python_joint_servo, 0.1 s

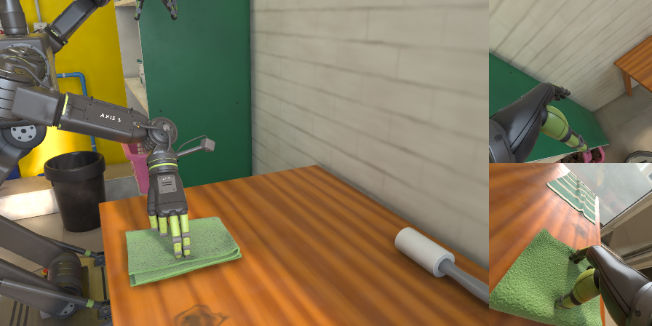R joints 65 93 -88 93 52 -76 110, 320 -660 30, 0 0 -100, -11 -99 0, 86, tips 15 -3 125, 23 99 126, 6 98 125, -10 40 66, -21 39 59. L joints 130 9 -79 82 -88 102 -106, 425 -41 461, 0 0 -100, -100 0 0, 96, tips 15 12 123, 21 -106 124, 4 -106 125, -13 -107 122, -28 -104 102. Torso joints 344. Camera 192 -1369 469, 34 87 -36, 93 -37 -2
right.servo_j([1.133, 1.615, -1.529, 1.628, 0.907, -1.328, 1.915])
right.gripper.move(0.086)
right.move_thumb(0.015, -0.003, 0.125)
right.move_index(0.023, 0.099, 0.126)
right.move_middle(0.006, 0.098, 0.125)
right.move_ring(-0.010, 0.040, 0.066)
right.move_little(-0.021, 0.039, 0.059)
left.servo_j([2.271, 0.150, -1.372, 1.438, -1.543, 1.783, -1.844])
left.gripper.move(0.096)
left.move_thumb(0.015, 0.012, 0.123)
left.move_index(0.021, -0.106, 0.124)
left.move_middle(0.004, -0.106, 0.125)
left.move_ring(-0.013, -0.107, 0.122)
left.move_little(-0.028, -0.104, 0.102)
torso.move(0.344)

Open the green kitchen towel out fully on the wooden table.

right.servo_j([1.158, 1.657, -1.483, 1.658, 0.926, -1.376, 1.862])
right.gripper.move(0.053)
right.move_thumb(0.016, 0.024, 0.126)
right.move_index(0.023, 0.086, 0.127)
right.move_middle(0.006, 0.085, 0.125)
right.move_ring(-0.010, 0.040, 0.064)
right.move_little(-0.021, 0.039, 0.057)
left.servo_j([2.271, 0.150, -1.371, 1.439, -1.543, 1.783, -1.844])
